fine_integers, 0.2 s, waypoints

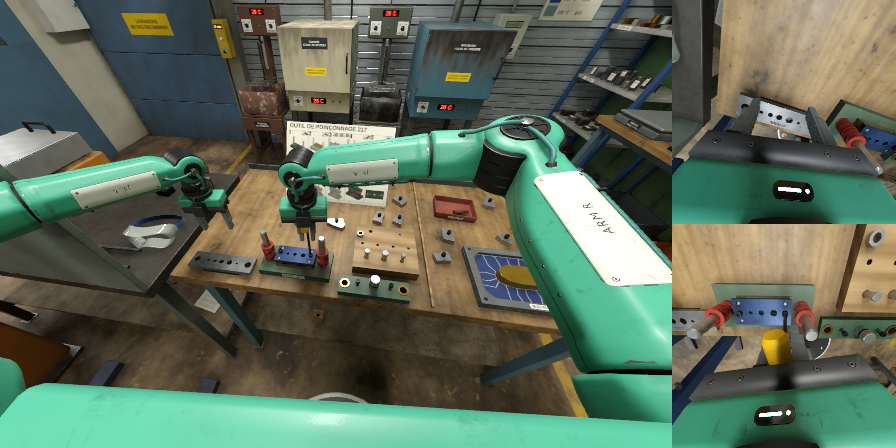R 536 105 151, -1 1 -100, 10 -100 -1, 19. L 596 395 114, -1 -1 -100, 8 -100 1, 68. Base. Head 3 46. Camera 136 7 615, 69 3 -72, 5 -100 0
53629,10452,15120,-31311,-1510,108,1861,59574,39530,11409,31322,1271,-92,6792,0,0,0,510,7980

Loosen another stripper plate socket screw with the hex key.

53755,10465,15371,-31339,-1024,134,1129,59594,39534,11388,31321,1270,-99,6792,-5,6,0,525,7977
